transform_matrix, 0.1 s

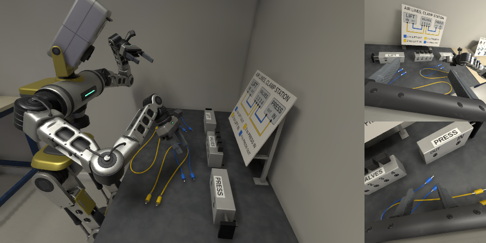R 509 -77 137, 58 -14 -80, -24 -97 0, 51. L 268 287 401, 84 -37 -38, -37 -92 8, 110. Base. Camera 547 -722 581, -6 89 -45, 99 9 5
right matrix: 0.779 -0.237 0.580 0.509 -0.192 -0.971 -0.139 -0.077 0.596 -0.004 -0.803 0.137; gripper: 0.051
left matrix: 0.386 -0.374 0.844 0.268 -0.076 -0.924 -0.375 0.287 0.920 0.081 -0.385 0.401; gripper: 0.110
base: 0.000 0.000 0.000

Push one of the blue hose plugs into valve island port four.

right matrix: 0.743 -0.386 0.548 0.516 -0.312 -0.923 -0.227 -0.065 0.593 -0.002 -0.805 0.132; gripper: 0.046
left matrix: 0.386 -0.374 0.843 0.268 -0.075 -0.924 -0.375 0.287 0.919 0.081 -0.385 0.401
